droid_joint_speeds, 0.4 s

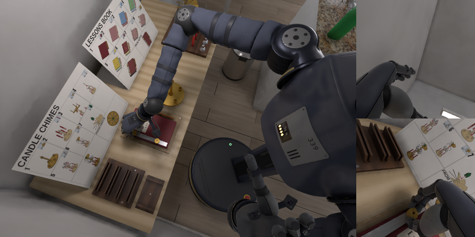R joints 71 48 -110 97 28 -42 78, 553 -222 51, 0 0 -100, 99 12 0, 14, tips 14 32 124, 25 61 125, 6 61 125, -9 41 57, -21 41 51. L joints 8 7 -24 140 15 25 51, 319 82 620, 16 -70 70, -3 -71 -70, 96, tips 15 12 123, 21 -106 124, 4 -106 125, -13 -107 122, -28 -104 102. Torso joints 793. Camera 462 64 898, -12 -35 -93, -98 20 6

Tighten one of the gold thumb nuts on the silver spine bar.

[-0.22, -0.28, 0.32, -0.03, -0.02, -1.12, 1.04, 0.99, 0.000, 0.000, 0.000, 0.000, 0.000, 0.000, 0.000, 0.000, 0.000, -0.002, 0.002, -0.001, 0.000, 0.000, 0.000, 0.00, 0.00, 0.00, 0.00, 0.00, 0.00, 0.00, 0.00, 0.000, 0.000, 0.000, 0.000, 0.000, 0.000, 0.000, 0.000, 0.000, 0.000, 0.000, 0.000, 0.000, 0.000, 0.000, 0.001]
